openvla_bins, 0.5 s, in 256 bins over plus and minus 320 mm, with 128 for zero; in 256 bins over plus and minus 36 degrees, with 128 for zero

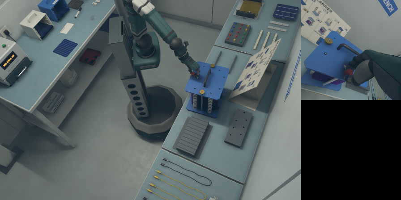R 269 -166 1575, 15 52 84, 72 52 -45, 16, tips 14 30 124, 24 61 125, 6 62 125. Base. Camera 1564, -16 -51 -85

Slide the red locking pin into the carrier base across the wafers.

128 128 128 128 128 128 3 128 128 128 128 128 128 128 128 128 128 128 128
